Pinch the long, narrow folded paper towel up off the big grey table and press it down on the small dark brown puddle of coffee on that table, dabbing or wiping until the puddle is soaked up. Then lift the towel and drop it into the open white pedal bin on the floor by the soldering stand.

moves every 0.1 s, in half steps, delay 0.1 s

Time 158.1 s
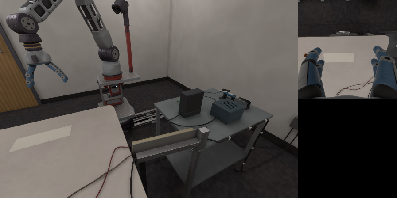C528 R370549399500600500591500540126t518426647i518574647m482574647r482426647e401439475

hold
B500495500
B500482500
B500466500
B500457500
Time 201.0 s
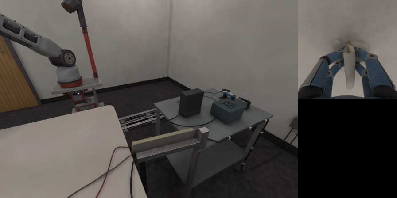C528 R301603339500600500592500540000t518495647i518510647m482507647r482492647e319471402

R513506502
R513506499
R512504496
R511506495
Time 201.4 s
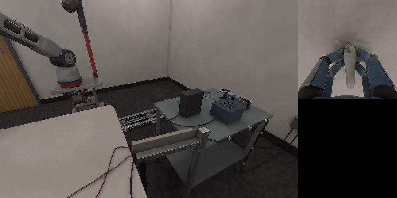C528 R303603339500600500592500540000t518495647i518510647m482507647r482492647e320471402

R510506492
R508504491
R508504491
R507506493
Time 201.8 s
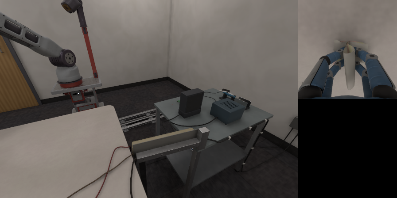C528 R304603338500600500592500540000t518495647i518510647m482507647r482492647e321471401

R509506494
R508506496
R509504497
R510506499
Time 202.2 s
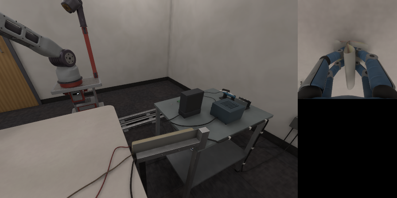C528 R306603337500600500592500540000t518495647i518510647m482507647r482492647e322472400

R511506502
R510506507
R509506508
R508506510
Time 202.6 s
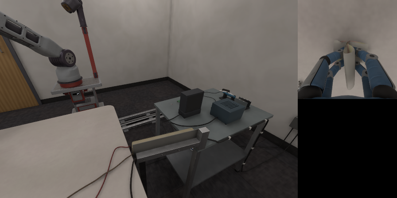C528 R307603337500600500592500540000t518495647i518510647m482507647r482492647e322471400

R504506512
R501504513
R499506512
R497506512
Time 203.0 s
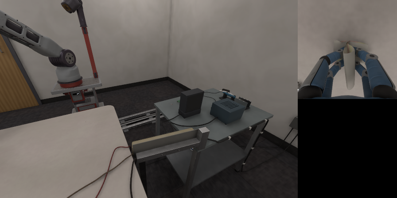C528 R308603339500600500592500540000t518495647i518511647m482507647r482492647e323470401

R497506512
R497506512
R498506511
R498506511
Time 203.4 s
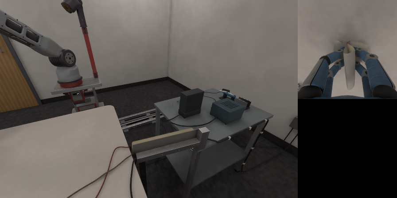C528 R307603341500600500592500540000t518495647i518511647m482507647r482492647e322469402

R501506510
R503506509
R507506507
R509506504
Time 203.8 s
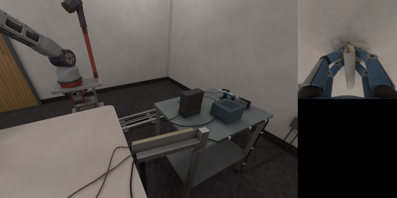C528 R307603343500600500592500540000t518495647i518510647m482507647r482492647e322468403

R512504503
R513506502
R512506501
R513504499
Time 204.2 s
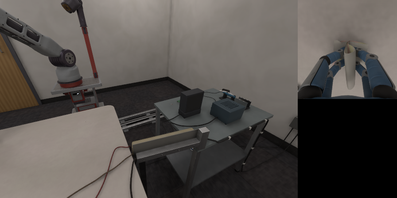C528 R310603343500600500592500540000t518495647i518510647m482507647r482492647e324468403

R512506496
R511506495
R507506493
R505504489
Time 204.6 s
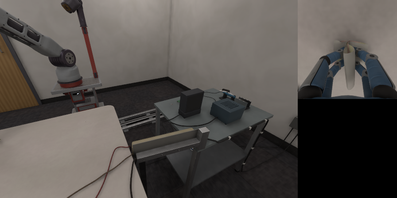C528 R311603342500600500592500540000t518495647i518511647m482507647r482492647e325468402

R502504487
R499506487
hold
R499504497
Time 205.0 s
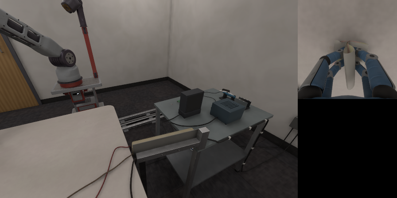C528 R311603340500600500592500540000t518495647i518511647m482507647r482492647e325469402

hold
hold
hold
hold
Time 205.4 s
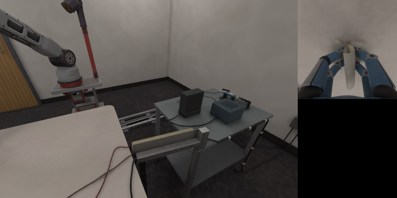C528 R311603340500600500592500540000t518495647i518511647m482507647r482492647e325469401

R500496500
R500490500
R500478500
R500468500
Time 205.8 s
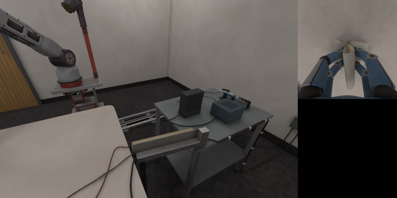C528 R311601340500600500592500540000t518495647i518510647m482507647r482492647e325468403

R501454498
R501448498
R501442498
R500440500
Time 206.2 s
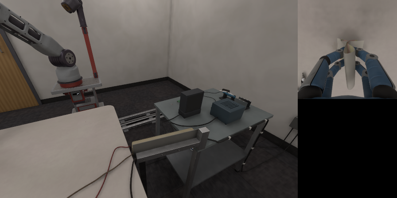C528 R311590340500600500592500540000t518495647i518510647m482507647r482492647e326463407

R500436500
R500436500
R500440500
R500444500
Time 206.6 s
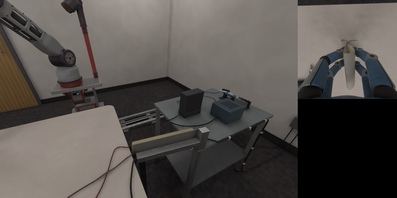C528 R312576340500600500592500540000t518495647i518510647m482507647r482492647e327457414

R500452500
R500458500
R500470500
R500480500
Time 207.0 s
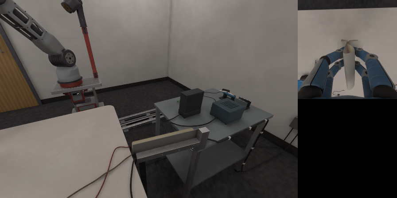C528 R312567340500600500592500540000t518495647i518510647m482507647r482492647e328453418

hold
hold
hold
hold
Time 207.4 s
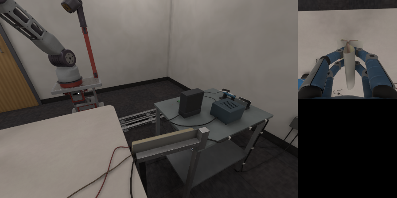C528 R312567340500600500592500540000t518495647i518510647m482507647r482492647e328453418

hold
hold
R503500502
R508500506
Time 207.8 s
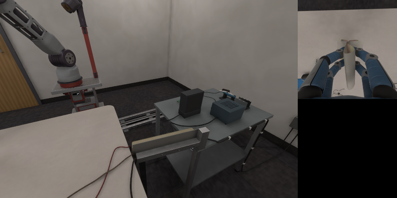C528 R312567340500600500592500540000t518495647i518510647m482507647r482492647e328453418

R519500511
R526500515
R534498521
R543500526
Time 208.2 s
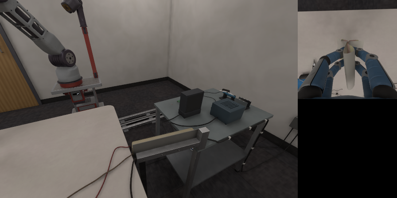C528 R317567343500600500592500540000t518495647i518510647m482507647r482492647e331451420

R550500529
R555498532
R562500540
R567500543
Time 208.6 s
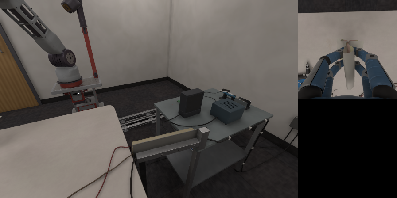C528 R327566349500600500592500540000t518495647i518510647m482507647r482492647e335448424

R571500548
R575498550
R577500554
R580502556
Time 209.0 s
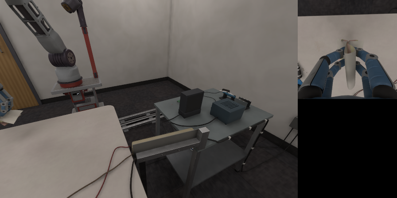C528 R344567361500600500592500540000t518495647i518510647m482507647r482492647e343442433

R582500560
R583500563
R582500565
R583500563
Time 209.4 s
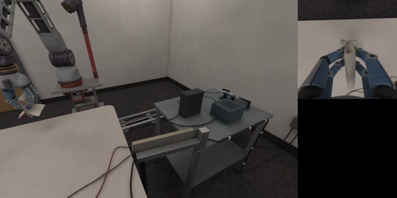C528 R362567374500600500592501540000t518495647i518510647m482507647r482492647e350439441

R583500566
R584500569
R580500568
R578500567
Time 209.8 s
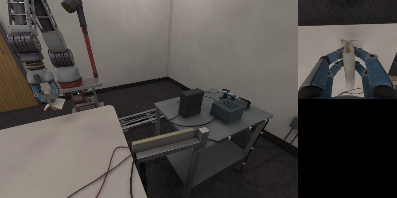C528 R380567388499600500592501540000t518495647i518510647m482507647r482492647e355436449

R575500567
R574500569
R571500570
R568500570
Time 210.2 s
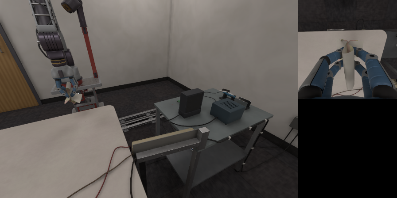C528 R396567403499600500592501540000t518495647i518510647m482507647r482492647e360435456

R563500567
R561502563
R558500561
R555498559
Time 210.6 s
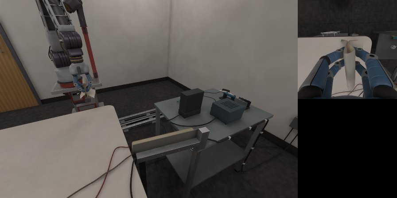C528 R409567416499600500592501540000t518495647i518510647m482507647r482492647e364434461

R549498557
R544500553
R539500550
R535500545
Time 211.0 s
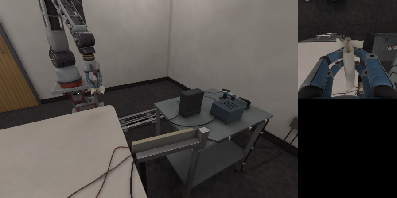C528 R418567428500600500592501540000t518495647i518510647m482507647r482492647e366434465

R531500540
R527500535
R521500529
R516500523
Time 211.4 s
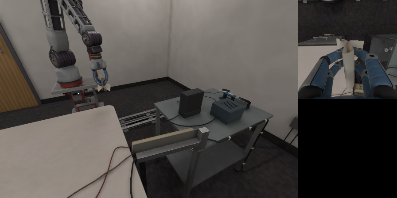C528 R424567435500600500592500540000t518495647i518510647m482507647r482492647e369434467

R510502517
R508502510
hold
hold
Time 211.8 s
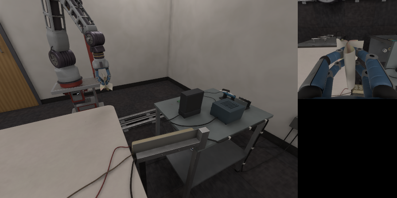C528 R426567438500600500592500540000t518495647i518510647m482507647r482492647e369435468

hold
hold
B500502500
B500506500
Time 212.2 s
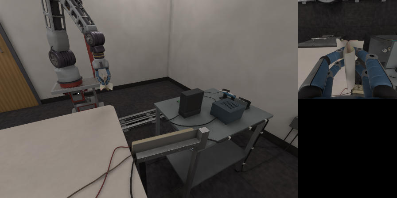C528 R426567438500600500592500540000t518495647i518510647m482507647r482492647e370435468

B500511500
B500515500
B500518500
B500521500
